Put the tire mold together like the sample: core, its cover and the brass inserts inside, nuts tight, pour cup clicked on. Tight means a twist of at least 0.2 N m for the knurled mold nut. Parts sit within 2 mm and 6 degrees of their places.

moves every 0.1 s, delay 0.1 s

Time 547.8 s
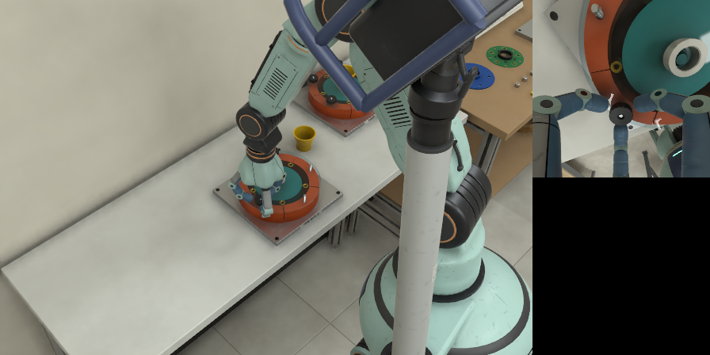C546 R500756479500600500596500474033t500475632i522512632m478512632e535618456

R500500500500497500500
R500500500500487500500
R500500500500475500500i500501501
R499500500500461500500
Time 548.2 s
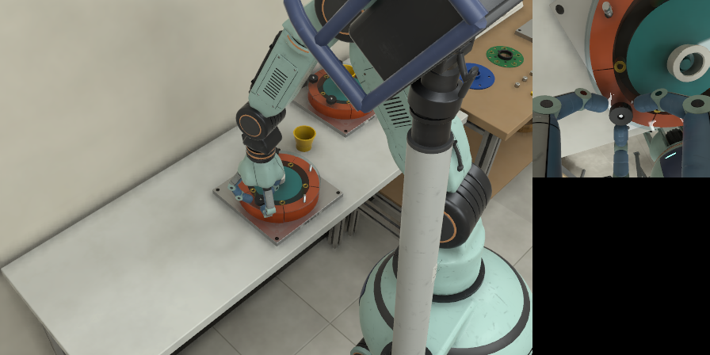C546 R500756479500600500599500487034t500475632i522512632m478512632e535618456

R499500500500452500500
R500500499500448500500
R500500499500448500500
R500500500500448500500
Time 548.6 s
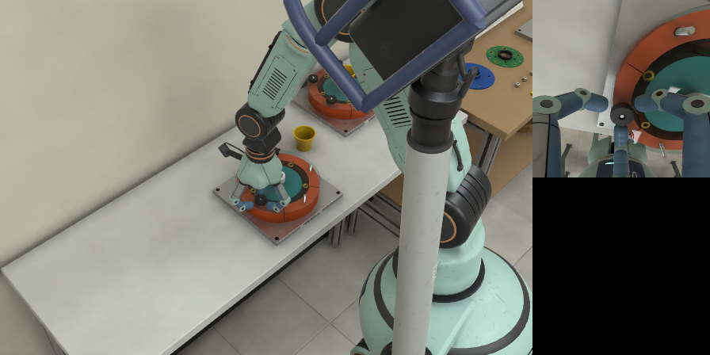C546 R499756479500600500589500547034t500475632i522513633m478512632e535618456

R500500501500448500500
R500500500500448500500
R500500500500448500500
R500500500500447500500
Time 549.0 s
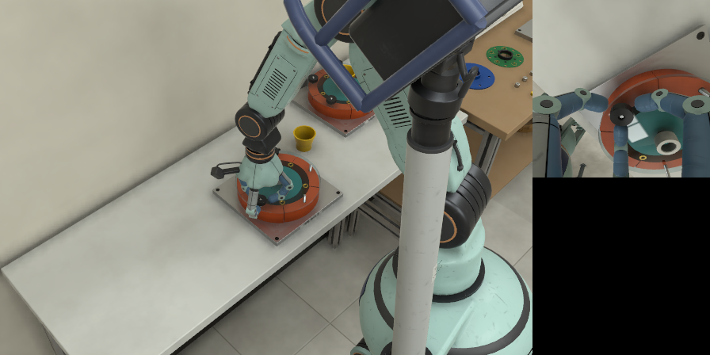C546 R499756479500600500520500598034t500475632i522513633m478512632e535618456

R501500500500448500500
R501500500500449500500
R500500500500448500500
R500500500500448500500
